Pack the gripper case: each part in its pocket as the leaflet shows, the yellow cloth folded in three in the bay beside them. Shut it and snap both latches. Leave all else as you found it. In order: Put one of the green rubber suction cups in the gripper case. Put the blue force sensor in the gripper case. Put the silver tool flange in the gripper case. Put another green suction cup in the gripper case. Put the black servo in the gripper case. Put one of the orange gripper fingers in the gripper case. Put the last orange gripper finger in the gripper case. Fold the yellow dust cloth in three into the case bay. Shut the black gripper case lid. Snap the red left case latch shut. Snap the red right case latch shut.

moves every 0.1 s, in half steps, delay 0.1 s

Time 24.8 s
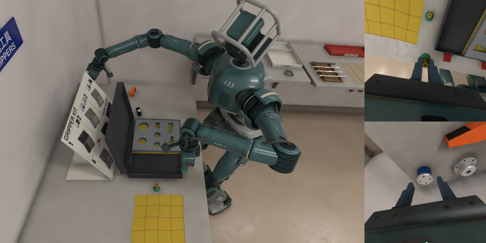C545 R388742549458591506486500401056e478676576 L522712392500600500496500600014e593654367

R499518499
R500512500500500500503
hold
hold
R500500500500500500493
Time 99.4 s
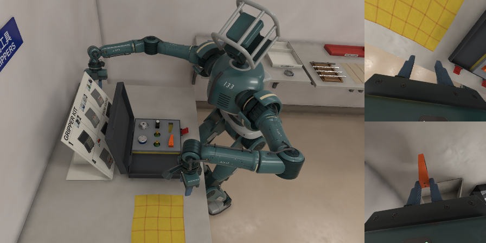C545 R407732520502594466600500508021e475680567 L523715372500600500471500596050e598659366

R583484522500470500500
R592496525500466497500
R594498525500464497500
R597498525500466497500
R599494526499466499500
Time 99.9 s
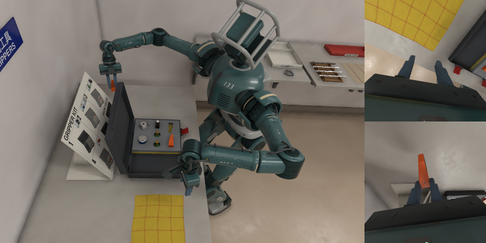C545 R426727526510594468595501532021e484678586 L523715372500600500471500596050e598659366

R596494526499464499500
R591496522500464497500
R581498507501464499500
R568500492501464499500
R556500478500466497500
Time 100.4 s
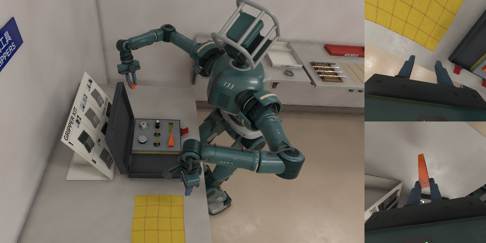C545 R454726532521594474577501564021e495678599 L523715372500600499471500596050e598659366

R547500467499466499500
R544498462500464500500e482496481
R544498462500464500500
R544498462500466500500
R544498462499466499500
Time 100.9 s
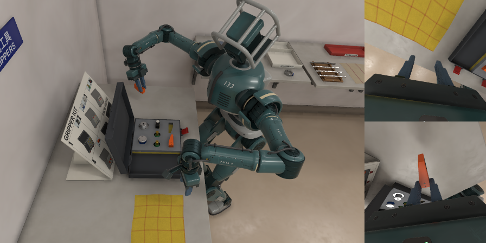C545 R466726524528594482554500584021e492678596 L523715372500600499471501596050e598658366

R542500463499466499500e475494471 Le501500501
R540500466501466499500
R537498469500466500500
R536500473500466500500
R533500473500466500500
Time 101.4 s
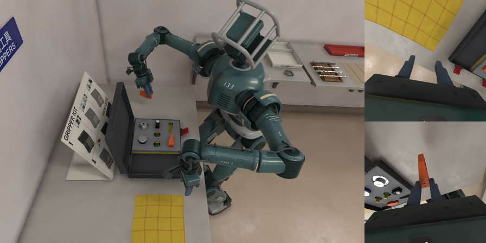C545 R479725513533594493521500598021e485677588 L523715372500600499471500596050e598658366

R530500471500466500500
R530500471500466500500
R530500471500466500500
R529500469499466499500
R527500471499466499500
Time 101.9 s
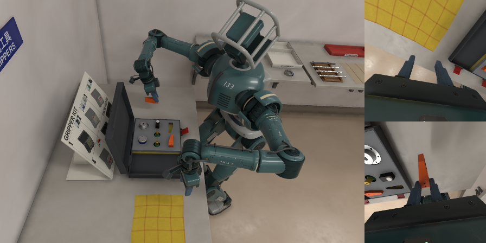C545 R487726505533594504488500599021e479677577 L523715372500600499471501596050e598658366

R527500473500466500500
R529502475500466500500e484494452
R526504475500466500500
R520502475500466500500
R519502477500466500500
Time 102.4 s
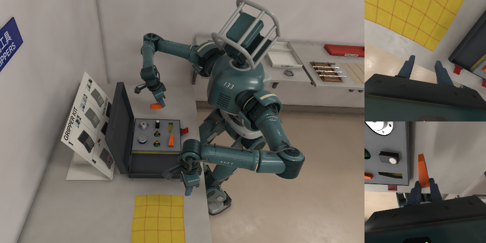C545 R495726497530594515456500590021e474677564 L523715372500600499471501596050e598659366

R518502478500466500500
R518500478500466500500
R518500478500466500500
R518502478500466500500e495494455
R516502477500466500500e497482456
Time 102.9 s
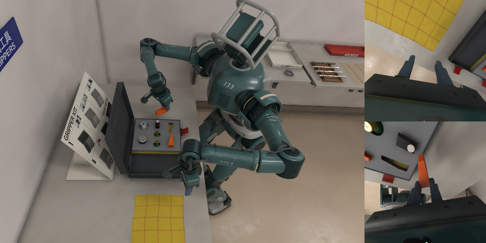C545 R499726492525594524431500573021e471677551 L523715372500600499471501596050e598659366

R513502480500466500500e500474456
R513504480499466499500 Le500508497
R509506481497466500500
R508508483499466501500e503486465
R509506484500466500500e506472462
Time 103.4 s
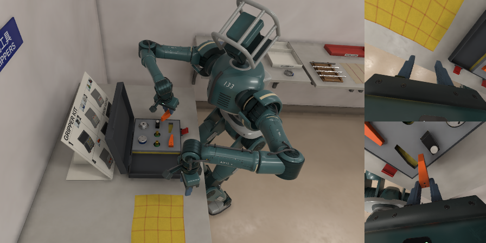C545 R504727485516594530411501546021e471674540 L523715372500600500471500596050e598659366

R508504486500466500500
R506506484500466500500
R506506484500466500500
R507504487500470500500
R505504488500474500500
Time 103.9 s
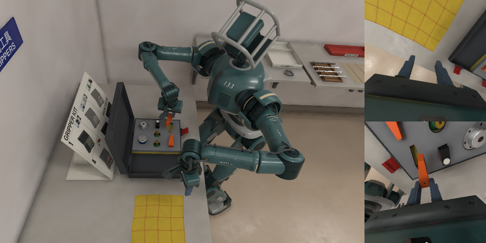C545 R506729480504594534401500511021e472671530 L523715372500600499471501596050e598659366

R505502491500482500500
R504502493500488500500
hold
hold
hold
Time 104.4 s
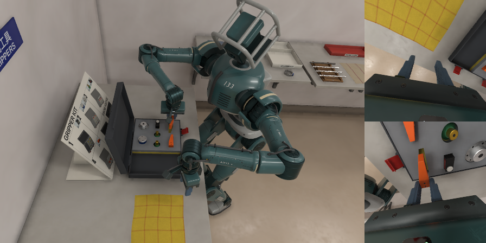C545 R507730478499594534400500496021e473671526 L523715372500600499471500596050e598659366

R500504503
R500510503
R500516503
R500518503
R499520504
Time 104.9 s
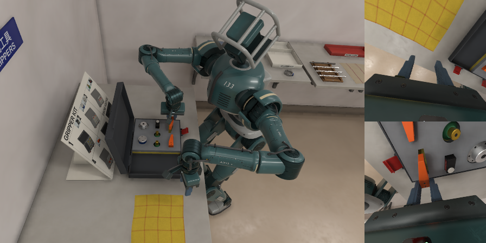C545 R507732479499594534400500496021e473672526 L523715372500600499471500596050e598659366

R500520503e500502500
R500516500
R500510500
R500506500
hold
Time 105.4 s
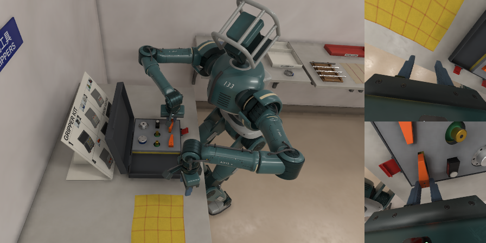C545 R507737479499594534400500496021e473674526 L523715372500600499471500596050e598659366

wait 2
R500500500
R500504500
R500506500
R500506500
R500506500
R500506500
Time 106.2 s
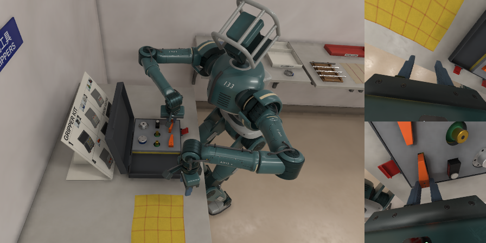C545 R507738479499594534400500496021e473675526 L523715372500600499471500596050e598659366

R500506500
R500508500
R500508500
R500508500
R501508499
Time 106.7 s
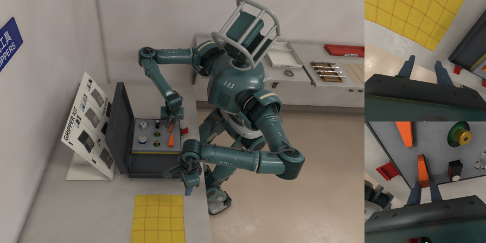C545 R507740479499594534400500496021e473676526 L523715372500600499471500596050e598659366

R501506499
R500506500
R497506500
R497504500
R500500500
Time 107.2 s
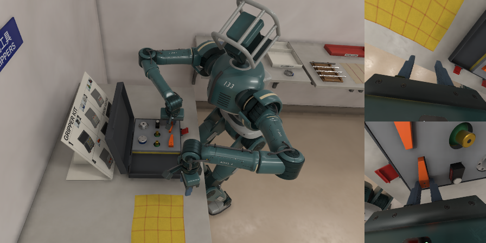C545 R507742479499594534400500496021e473677526 L523715372500600499471500596050e598659366

hold
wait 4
R500500500500500500515
R500500500500500500511
hold
hold
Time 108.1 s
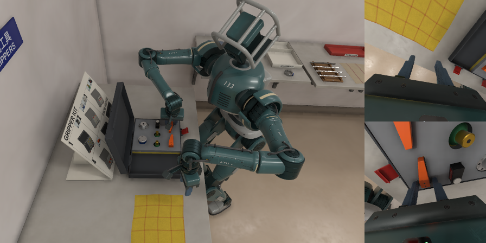C545 R507742479499594534400500496032e473677526 L523715372500600499471500596050e598659366

hold
hold
R500488500
R500474500
R500460500500500500505
R501452501499502501503
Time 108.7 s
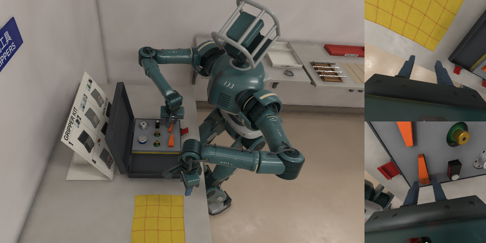C545 R507738479499594534400500496032e473675526 L523715372500600499471500596050e598659366

R501458499494512503500
R501470496492520503500
R502480491489524506500
R504486490488528508500
R502488491488528508500
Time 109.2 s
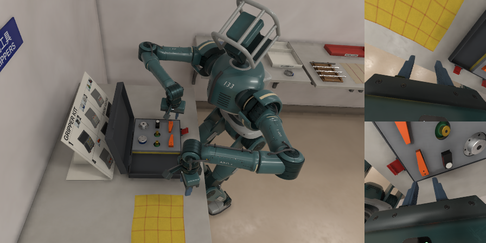C545 R508729478500596527401496512035e472670529 L523715372500600499471500596050e598659366

R504488493489528506505
R505490491489528506500
R502490491488528508500
R504488493486528506500
R504488493486528506500
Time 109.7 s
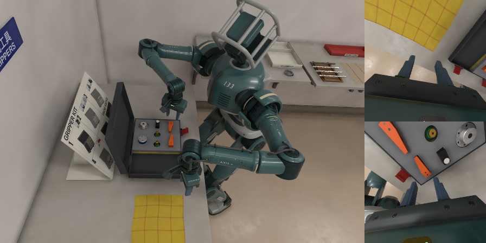C545 R508726476499599517407493536040e472668532 L523715372500600500471500596050e598659366

R504488493488528508500e502482510
R504488493489528506500
R502488491489528506500
R502488491488528508500
R501488493488528508500
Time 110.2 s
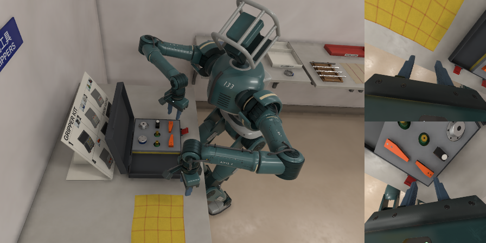C545 R509722474495600506421493561040e472664535 L523715372500600499471500596050e598660366

R501488493486528506504
R501488493486528506500
R501488493488526508500
R503488494489524506500
R503490494490520505500
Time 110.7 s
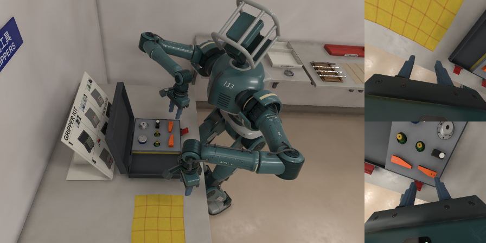C545 R509719472488599495440497580044e473661536 L523715372500600499471500596050e598659366

R501492496494514503500
R500494497496510502500
R500498497499506501503
R500500500
R500500500500500500495
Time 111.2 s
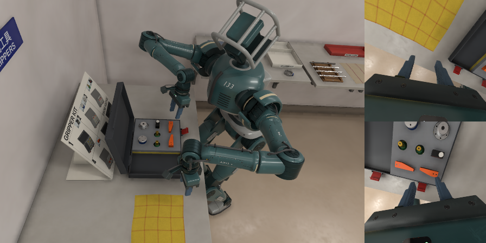C545 R510717471485598492452500587047e473659536 L523715372500600499471500596050e598659366

hold
hold
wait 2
B500503498
B500507495
B501510493
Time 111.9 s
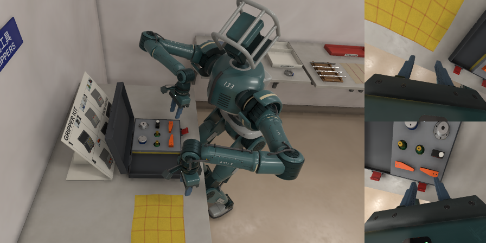C545 R510717471485598491452500588042e474659535 L522715371500600499471501596050e598659365

B501513491
B501516489
B501519487
B502522485
B502524483
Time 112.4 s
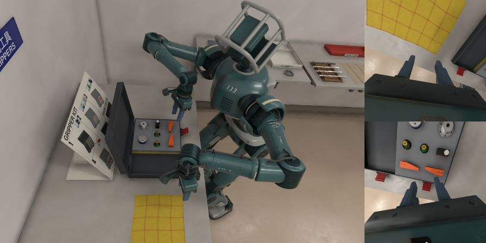C545 R512717466484598492456500590042e478659533 L521715366500600499475501597050e596659358

B502526481
B502529480
B503531479
B503533477
B503534476
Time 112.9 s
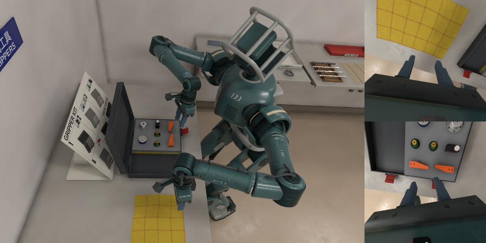C545 R516717457484598493463500593042e487659526 L517715357500600499483500598050e591659343

B503536475
B503537474
B503538474
B503538473
B503538473
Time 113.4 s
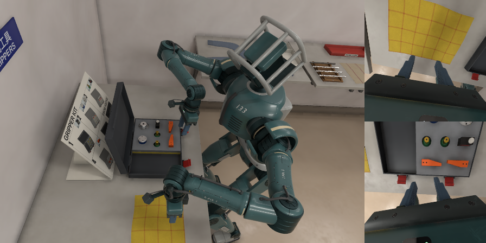C545 R520717445483598495472500596042e497659517 L510715345500600499492501600050e583659325

B504538473
B504538474
B503537474
B503536475
B503535476
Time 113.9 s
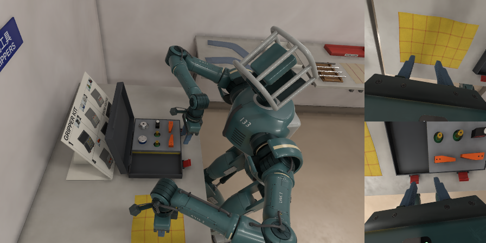C545 R522717432483598497482500598042e507659506 L502715334500600500503500600050e573659306

B503534476
B502532477
B502530479
B502527481
B502525483
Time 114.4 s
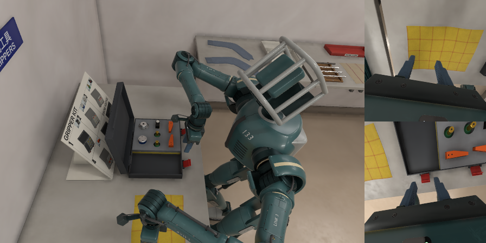C545 R523717421482598498491500600042e515659496 L495715325500600500512500599050e562659291

B502523484
B502520486
B501517488
B501514490
B501511492
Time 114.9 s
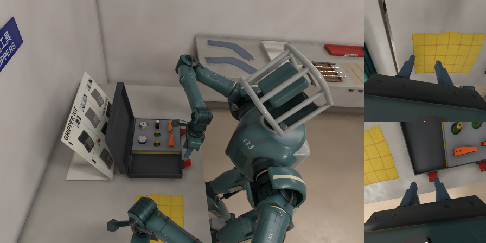C545 R523717415482598499496500600042e520659489 L490715320500600500517500599050e555659281

B501508495
B500505497
hold
hold
hold
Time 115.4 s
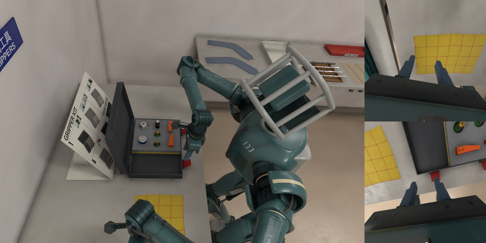C545 R523717412482598500498500600042e521659486 L489715318500600500518500598050e552659278

hold
R500502492 L498502506
R498504483 L496506514500498500503
R497508472 L494512521500496500500
R498512460 L494514529500494500495
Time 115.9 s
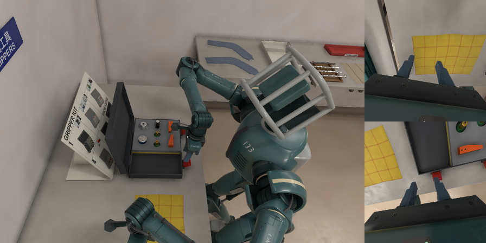C545 R523717410482598500498500600042e520659485 L488716320500600500517501598053e551659279

R498516448 L492518537500492500500
R496518439 L491522541500492500497
R496516437 L488524544502492501500
R498516437 L486524546502490501500
R499516435 L486524546500490500500
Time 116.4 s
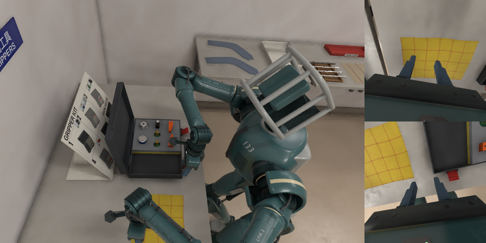C545 R522722394483598500498500600042e516661469 L486722331500600500510500600046e545659284

R497516435 L486524544500492500500e469494529
R496516437 L488524544500492500500
R498516439 L488522544499492502496
R498518439 L488524542502492501500
R496520439 L489526541502492501500
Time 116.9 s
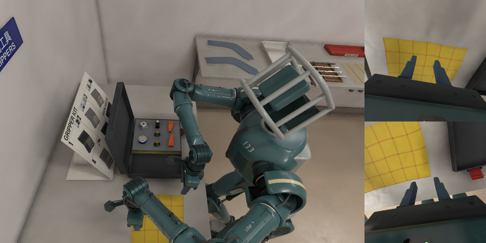C545 R521726377483598500498500600042e515664451 L482729344500600499501501600042e536659292

R496530445 L492530537500494500500
R497540456 L495536534500496500500
R498548462 L498542529
R497552466 L501544521500498500500
R498548470 L502542515e489510511
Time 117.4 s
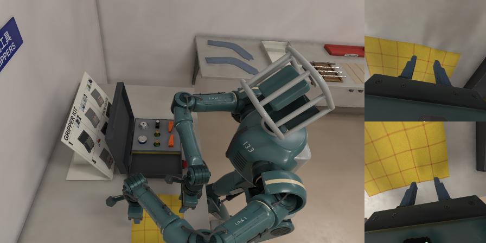C545 R520737364483598500498500600042e516670437 L481738353500600500497500600042e529663298

R497540474 L505536514
R499530481 L503526511
R499520487 L500518506
hold
R501502498 L502502501
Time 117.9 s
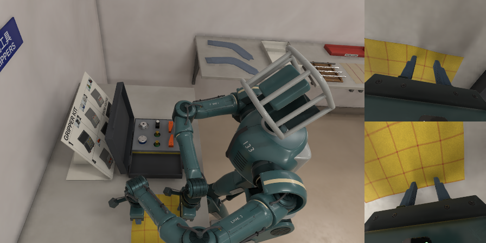C545 R520746358482598500498500600042e518676431 L481746356500600500496500600042e526666301

hold
R500500500
hold
R500504500 L498504499
R500508500 L498508499
R499508502 L500510500
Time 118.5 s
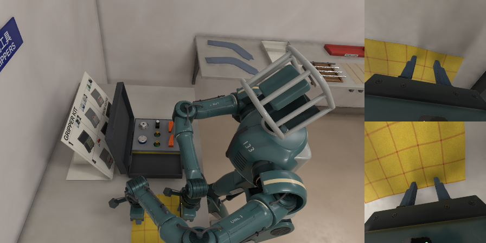C545 R520746358482598500498500600042e518676430 L481747356500600500496500600042e526666301

R499508502 L501510498
R498510501 L501510498
R498508501 L498510499
R500504500
R500502500
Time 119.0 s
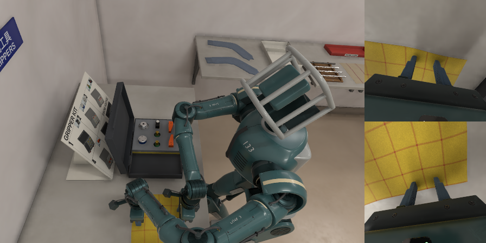C545 R520749358482598500498500600042e518677431 L481749356500600500496500600042e526667302

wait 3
R500502500 L500504500
R498504499 L500506500
R498506499 L500506500
L500508500
hold
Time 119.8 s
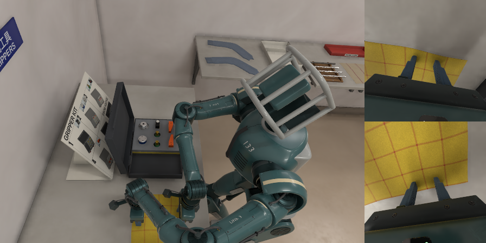C545 R519749358482598499498500600042e518677430 L481750356500600500497500600042e526668302

R498508501 L502508501500500500500
hold
R498506499
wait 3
R499506502500500500494 L500506500501500498494
hold
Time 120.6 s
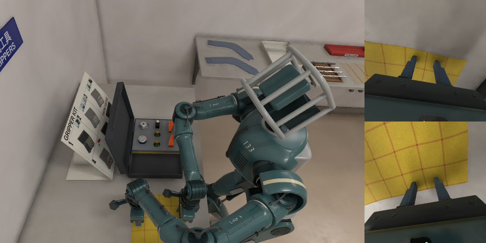C545 R519749358483598500498500600042e518677430 L481750356499600500497500600042e526668302

L501508498500500500500
R498506499
R498506499500500500496 L502508499500500500496
hold
hold
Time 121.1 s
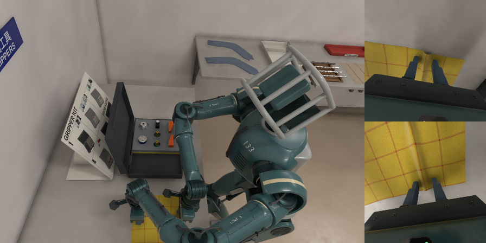C545 R519749358482598499498500600032e518677431 L481750356499600500497500600033e526668301

hold
R500506500500500500496 L501506498501500498495
hold
L500508500
hold
R498506499500500500495 L500508500500500500496
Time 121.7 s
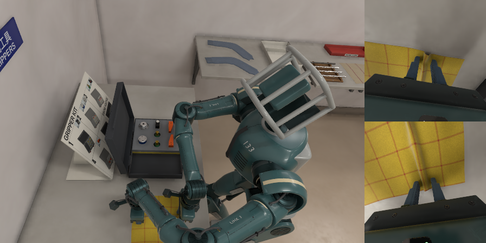C545 R519749358482598499498500600028e518677431 L481750356499600500497500600028e526668301

hold
hold
hold
R500506500500500500496 L501506498501500498496
hold
